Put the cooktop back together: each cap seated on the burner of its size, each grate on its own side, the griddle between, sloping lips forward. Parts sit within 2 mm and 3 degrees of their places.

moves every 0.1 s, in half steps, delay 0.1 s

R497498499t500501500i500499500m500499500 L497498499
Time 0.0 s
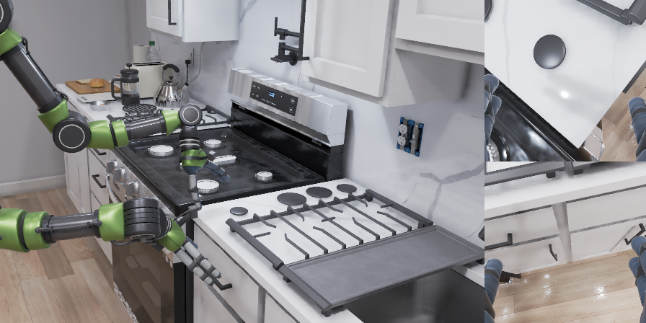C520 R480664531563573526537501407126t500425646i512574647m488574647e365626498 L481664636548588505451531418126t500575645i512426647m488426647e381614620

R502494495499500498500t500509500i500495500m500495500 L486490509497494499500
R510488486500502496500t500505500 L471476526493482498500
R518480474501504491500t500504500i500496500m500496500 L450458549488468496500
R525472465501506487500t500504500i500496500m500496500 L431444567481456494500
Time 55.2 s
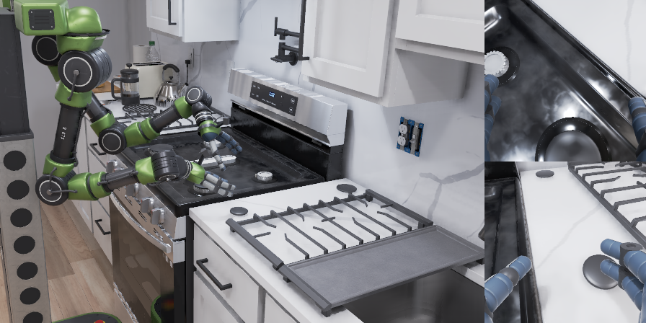C520 R492665650589542520525491404070t500456645i512543647m488543646e364661632 L495657692561579488466512407126t500575645i512426647m488426647e388651723

R517502455495486476500 L591510389513540500500
R519506454497490480500 L588512388513538500500
R518512457498494488500 L581518386510528498500
R516514462 L569524388506518500500
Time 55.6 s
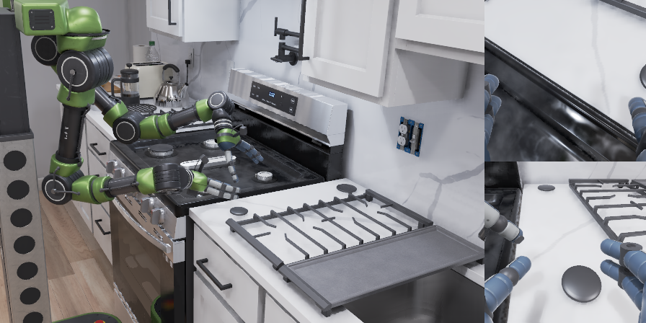C520 R496666643591531526531485406070t500456645i512543647m488543646e368662636 L510659674557580481447519417126t500575645i512426647m488426647e404638715

R513512472499498498500 L553526403
R509510478 L538522426
L524514455
hold
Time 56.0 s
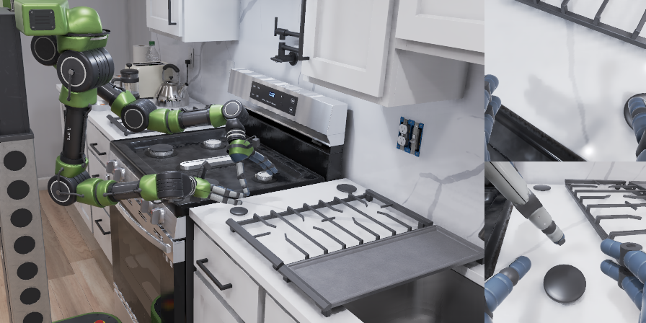C520 R498668638592530527532485407070t500456645i512543647m488543646e372663636 L519664658556581480442520421126t500575645i512426647m488426647e414624706

hold
R498498501 L498498501499500498500
hold
hold
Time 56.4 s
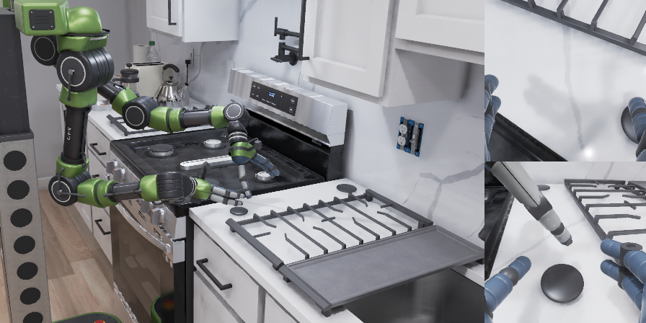C520 R498668638592530527532485407070t500456645i512543647m488543646e373663636 L520664657556580480442520421126t500575645i512426647m488426647e415621705

hold
hold
R497498503 L497496503
L498496505
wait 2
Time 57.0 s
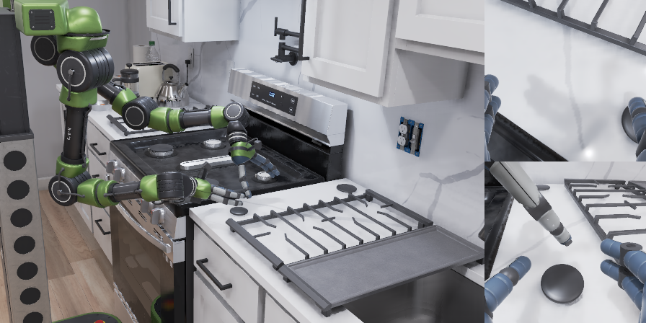C520 R498668638592530526532485407070t500456645i512543647m488543646e373663636 L520664657556580480442520421126t500575645i512426647m488426647e415622705

hold
R505512502 L493516498
R513526506 L490532495
R515536507 L487540494
R513538506 L490536495502500499500
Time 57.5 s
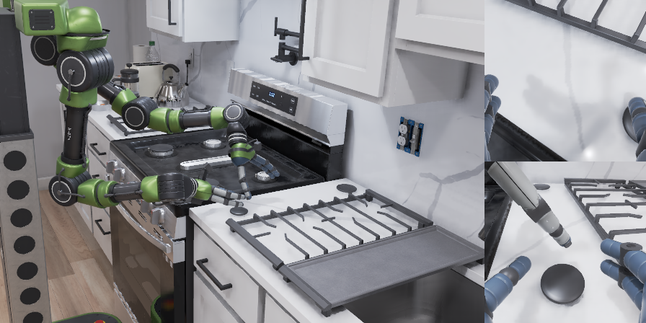C520 R499670638592530526532485407070t500456645i512543647m488543646e373663636 L519666657556580480442520421126t500575645i512426647m488426647e415622705

R508536503 L492530497
R503532503 L495524498
R501528502 L496520500
R498526501 L496516501
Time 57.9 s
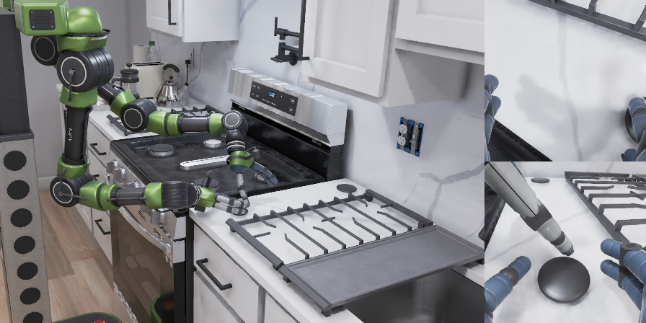C520 R501676639592530527532485407070t500456645i512543647m488543646e374663635 L519672656556580480442521421126t500575645i512426647m488426647e414623705

L496512501
R498510501
hold
hold
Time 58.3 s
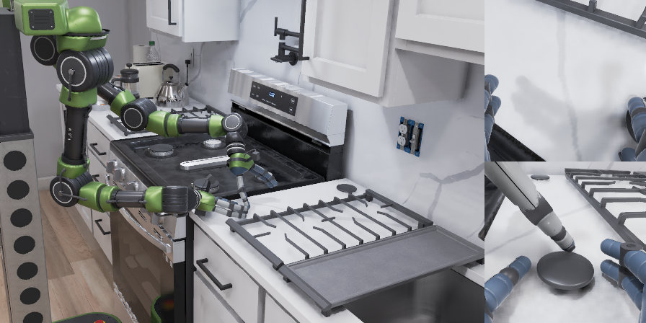C520 R501679639592530527532485406070t500456645i512543647m488543646e374663635 L519673656557580480443520421126t500574646i512426647m488426647e414623705

L496506501502500499500
hold
Lt500501499
Lt500502499
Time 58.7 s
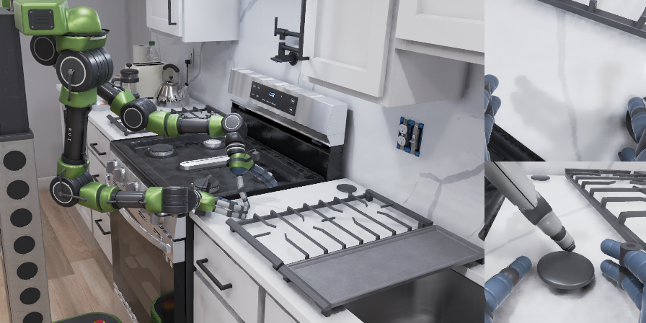C520 R501679639592529527532486406070t500456645i512543647m488543646e374663635 L519673656557580479443520420126t500574646i512426647m488426647e414623705

Rt500508500i500492500m500491500 L496506500
Rt500512500i500488500m500488500
Rt500512500i500488500m500488500
Rt500512500i500488500m500488500
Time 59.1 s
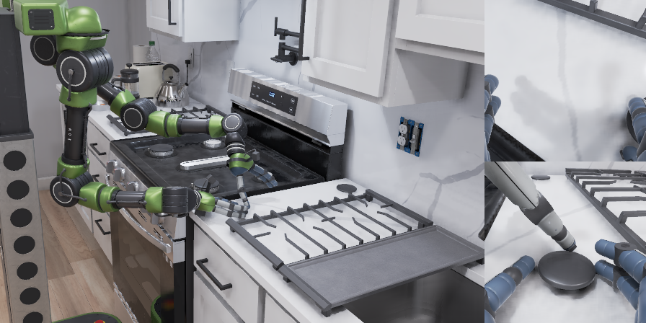C520 R501679639592530527532486406057t500462646i512536647m488536646e374663635 L519673656557580479443520420126t500575645i512426647m488426647e414623705

R497502499t500512500i500489500m500501500 Lt500501500
Rt500503499i500499499m500497499
Rt500506498i500500499m500494499
Rt500508497i500499498m500489498
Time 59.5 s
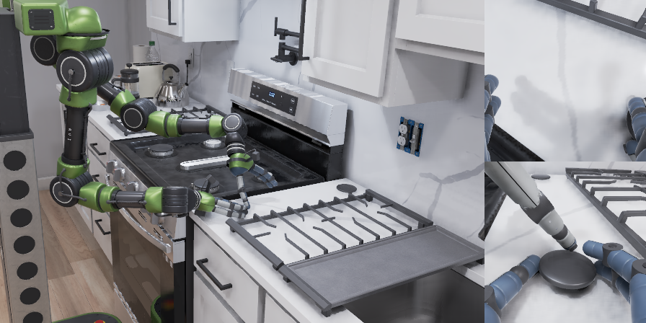C520 R501679639592530527532485406048t500467646i512527646m488536647e374663635 L519673656557580479443520420126t500575646i512426647m488426647e414623705

Rt500508498i500498499
Rt500510498i500496499m500489498
hold
Ri500498500m500488498
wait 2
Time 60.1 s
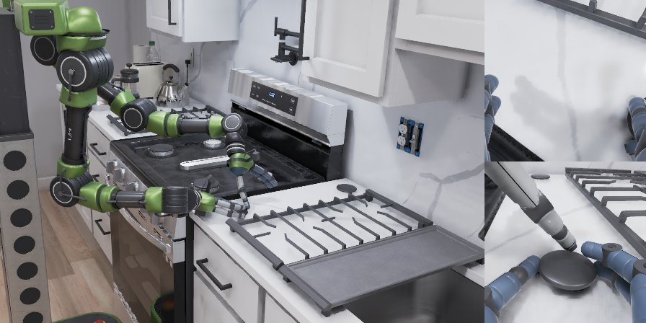C520 R501679639592530527532485407045t500467645i512524645m488535646e374663635 L519673656557580479443520420126t500575646i512426647m488426647e414623705

L497486503
L499464509
L501442525
R497498499 L503426542
R497486499 L498420558t500499500
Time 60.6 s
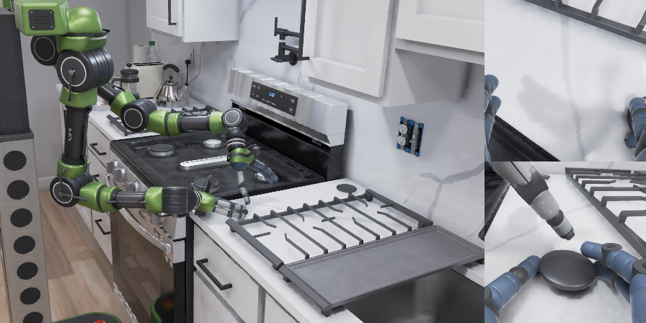C520 R502679639592530527532485407045t500467645i512524645m488536646e374663635 L519668658557580480443521421126t500576645i512426647m488426647e414624705

R498472501 L498420567
R498458501 L495430562
R496454501 L496444553
R496464501 L495464532
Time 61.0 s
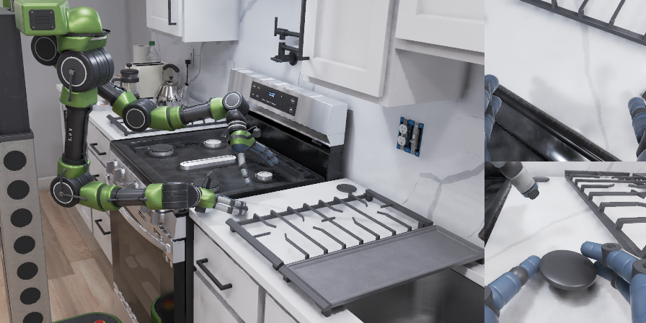C520 R502675639592530526532485407045t500468645i512524645m488536646e374663635 L519656668557580480443521421126t500575645i512426647m488426647e414625710

hold
hold
hold
L496498501
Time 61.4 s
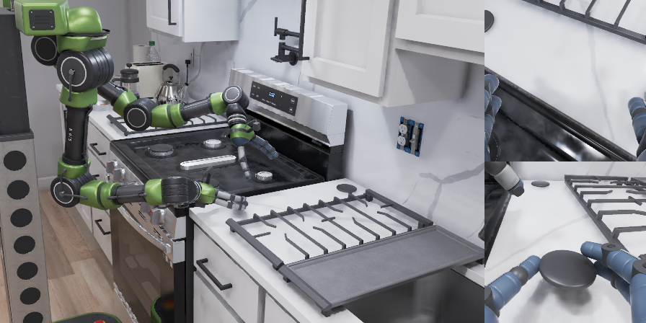C520 R502672639592530526532485407045t500468645i512524645m488536646e374663635 L519653671557580480443521421126t500575645i512426647m488426647e415625711

hold
R500490513 L494496513500498500500
R506476534 L491490533498492501500
R514470565497500499500 L488482560496484501500
R523478600 L485474585494476502500
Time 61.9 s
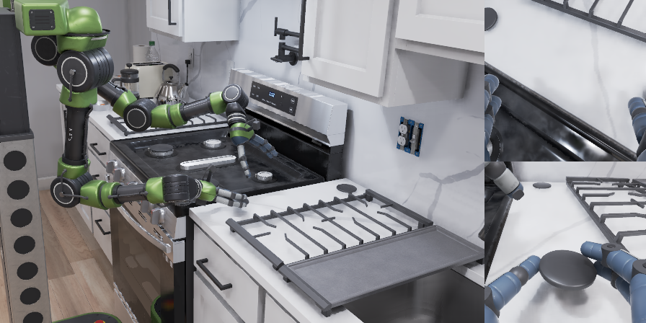C520 R502670642592530526532485407045t500468645i512524645m488536646e374663634 L519652673557580481444521419126t500575645i512426647m488426647e414625712

R528488626497498497500 L482470605493472503500
R531494640497498497500 L479468615493470505500
R534498646497498497500 L479468619493468505500
R534498647495500498500 L479466619493468505500
